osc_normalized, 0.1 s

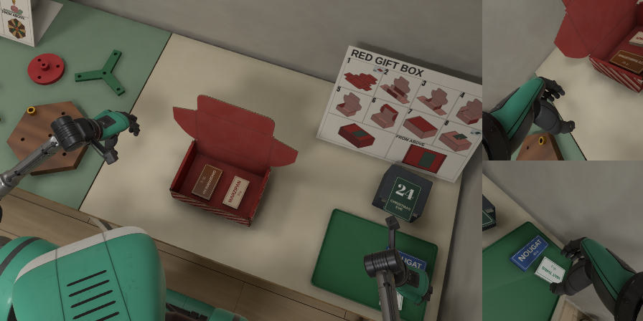R 395 -556 87, 0 1 -100, 12 -99 -1, 67, tips 15 6 125, 21 88 126, 4 88 126, -12 88 122, -28 88 109. L 486 230 132, 0 0 -100, -96 28 0, 62, tips 15 -9 125, 21 -85 126, 4 -86 125, -13 -86 122, -27 -88 109. Base. Camera 91 -219 1226, 38 12 -92, 34 -94 2

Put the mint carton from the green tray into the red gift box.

[0.004, -0.002, -0.002, 0.000, 0.000, 0.000, -0.39, 0.000, 0.000, 0.000, 0.000, 0.000, 0.000, 0.000, 0.000, 0.000, 0.000, 0.000, 0.000, 0.000, 0.000, 0.000, 0.000, 0.000, 0.000, 0.000, 0.000, 0.000, -0.29, 0.000, 0.000, 0.000, 0.000, 0.000, 0.000, 0.000, 0.000, 0.000, 0.000, 0.000, 0.000, 0.000, 0.000, 0.000, 0.000, 0.000, 0.000]
